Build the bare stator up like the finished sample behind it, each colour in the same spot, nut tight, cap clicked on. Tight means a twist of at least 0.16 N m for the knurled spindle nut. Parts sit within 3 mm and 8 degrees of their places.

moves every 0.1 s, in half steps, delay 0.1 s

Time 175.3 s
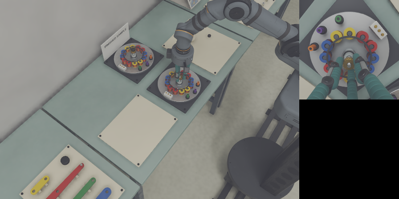C557 R535779464500600500429500429026e578666456

R500500500502604499500
R502500499502602499500
R502500499502602499500
R502500499502602499500
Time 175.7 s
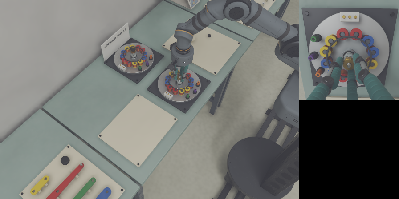C557 R535779464500600500400500500026e577666456

R502500499502604499500
R502500499502604499500
R502500499502602499500
R502500499502602499500
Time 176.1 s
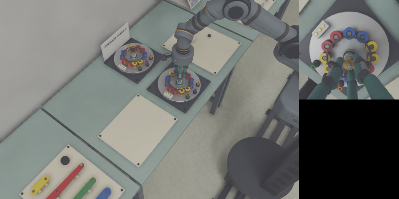C557 R535779464499600500429500571026e577665455

R502500499502604499500
R502500499500600497500
R502498499500578497500
R502498499502552499515
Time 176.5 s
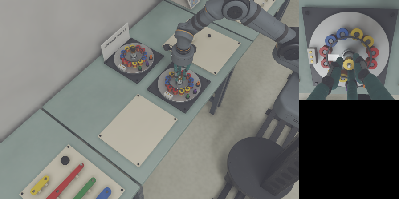C557 R535779464499600500497500600026e576664455

R502498499500530497509
R502500499500514497500
R498500501500506500500
R498500501
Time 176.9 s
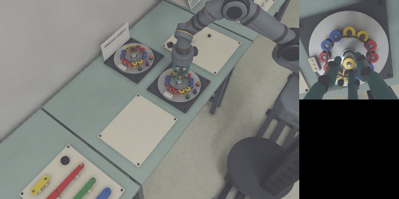C557 R535779463500600500517500599035e575664454

hold
hold
hold
hold
R500500500500474500500
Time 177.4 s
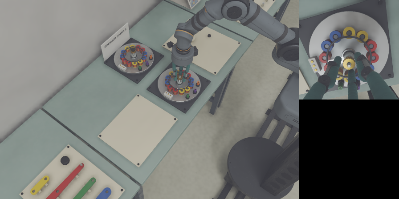C557 R535779464500600500518500598035e575664454

R500500500500446500500
R500500500500422500500e507506505
R500500500500406500500
R501500502499400498500
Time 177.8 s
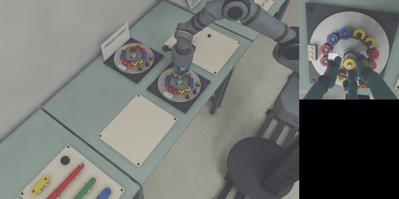C557 R535779464500600500472500596035e576665454

R500500500499398498500
R500500500498396501500
R500500500498398501500
R500500500500398500500
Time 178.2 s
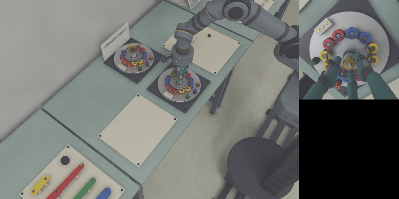C557 R535779464500600500413500548035e577665455

R500500500500398500500
R500500500499398498500
R500500500499398498500
R500500500497398500500
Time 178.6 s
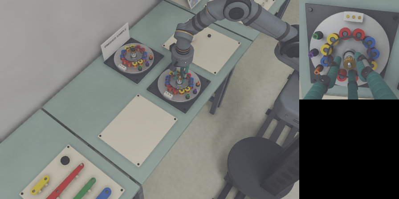C557 R535779463500600500404500473035e577666455

R500500500498398501500
R500500500500398500500
R500500500500398500500
R498502501499398498500
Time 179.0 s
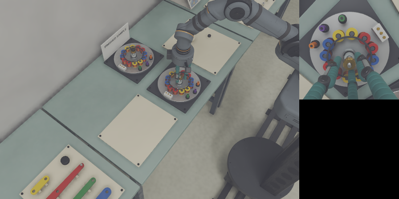C557 R535779464500600501451500413035e578666455

R500502500499398498500
R500500500499398498500
R500498500498398501500
R500500500498398501500
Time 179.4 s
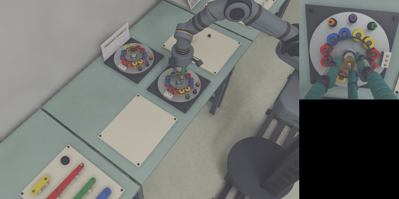C557 R535779464500600500527500404035e578667456

R501500502499398498500
R500500500499398498500
R500500500500398500500
R500500500500398500500e507508502
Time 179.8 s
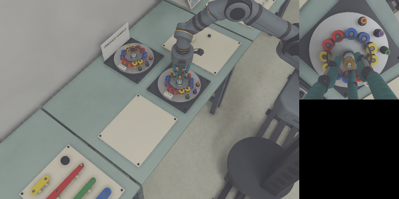C557 R535779464500600500587500450035e579667456

R500500500500402500500
R500500500500424500500
R500500500500448500481
R500500500500470500500
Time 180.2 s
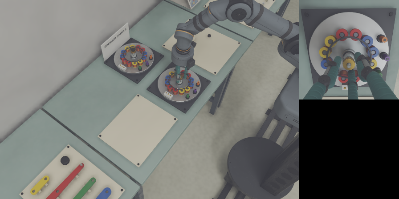C557 R535779464500600500599500512035e580668457

R500500500500486500500
R500500500500494500500
hold
hold
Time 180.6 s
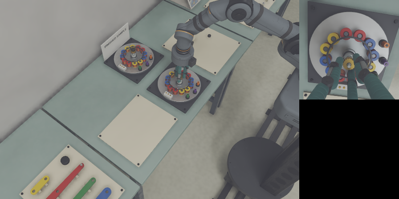C557 R535779464500600500597500524027e580668457

R500500500500528500500
R500500500500556500500
R500500500500580500500
R500500500500596500500
